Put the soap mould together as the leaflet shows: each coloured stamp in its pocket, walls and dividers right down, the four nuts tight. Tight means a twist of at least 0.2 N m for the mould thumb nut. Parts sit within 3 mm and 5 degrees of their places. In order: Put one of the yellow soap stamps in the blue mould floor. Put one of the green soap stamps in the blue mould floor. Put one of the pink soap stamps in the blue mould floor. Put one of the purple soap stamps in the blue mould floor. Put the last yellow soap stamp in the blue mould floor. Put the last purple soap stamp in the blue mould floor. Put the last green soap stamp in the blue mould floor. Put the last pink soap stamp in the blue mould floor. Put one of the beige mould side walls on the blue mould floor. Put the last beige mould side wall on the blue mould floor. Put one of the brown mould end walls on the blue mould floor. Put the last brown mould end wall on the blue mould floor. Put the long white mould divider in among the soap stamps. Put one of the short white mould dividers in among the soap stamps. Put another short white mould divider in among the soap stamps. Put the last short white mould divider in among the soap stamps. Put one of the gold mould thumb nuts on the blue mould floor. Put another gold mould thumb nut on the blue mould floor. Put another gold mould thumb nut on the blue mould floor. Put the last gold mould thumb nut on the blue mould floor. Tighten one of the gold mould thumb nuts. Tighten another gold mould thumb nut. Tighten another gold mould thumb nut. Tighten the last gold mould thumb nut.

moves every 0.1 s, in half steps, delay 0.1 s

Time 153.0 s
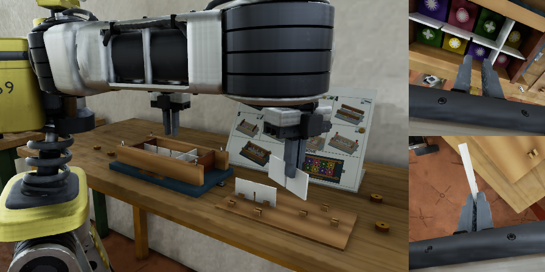C517 R544560384500600500591500542003e516502314 L477567475501600500589499455016e438500533

B500500574
R499500502 B500500577
B500500578
B500500578
B500500575
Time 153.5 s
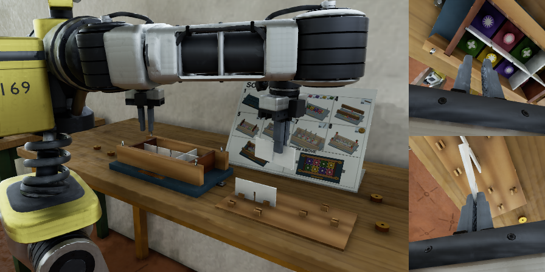C517 R545560418500600500576500565003e538502343 L455567487501600500598499482016e402500532

B500500569
B500500561
R501500498 B500500553
B500500543
B500500531
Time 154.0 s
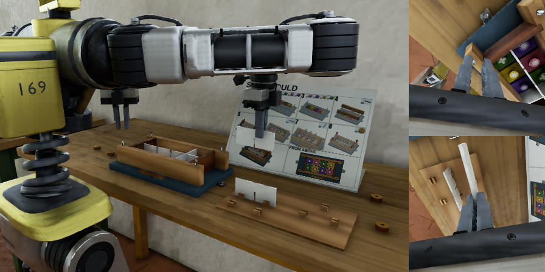C517 R539560446500600500559500581003e549502372 L435567492501600500600499505016e372500522

R501500498 B500500518
L503500499
R501500498
R501500498
hold
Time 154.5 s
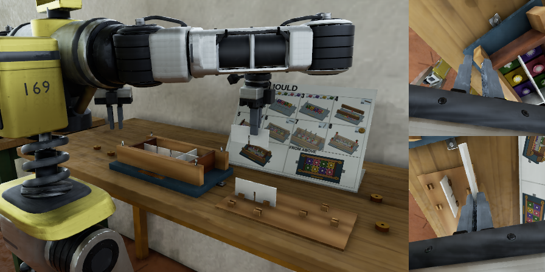C517 R537560450500600500555500583003e551502380 L432567492501600500600499509016e366500519

hold
R483500506500510500500 L488506515500502500500
R465502515500522500500 L474510531500504500500
R439504527500536500500 L456518550500508500500
R424504534500546500500 L446524565500510500532
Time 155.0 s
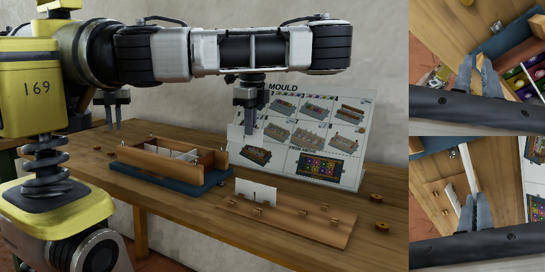C517 R532560452500600500564500577003e551502382 L428569496501600500600499507016e362501518

R412506538500554500500 L439526573500512500500
R406506540500558500500e487492582 L433528578500512500500
R404506541500558500500 L432530580502512501500
R404506541502558501500 L435530578501512503500
R404506541501560503500 L439532573501512503500
